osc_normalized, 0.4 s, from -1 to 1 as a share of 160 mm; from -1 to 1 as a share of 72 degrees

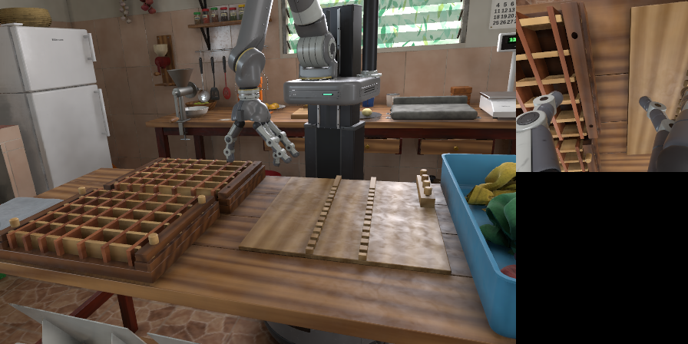R 480 -11 120, 0 0 -100, -13 99 0, 133, tips 0 -80 177, 30 124 157, 0 77 178, -30 125 157. Base. Camera 1355 626 418, -78 -55 -30, -56 82 -6

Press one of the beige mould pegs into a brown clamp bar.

[-0.150, 0.606, 0.016, -0.001, -0.002, -0.299, -0.37, 0.000, 0.052, -0.003, 0.000, 0.000, 0.000, 0.000, -0.107, 0.001, 0.000, 0.000, 0.000, 0.000, 0.000, 0.000]
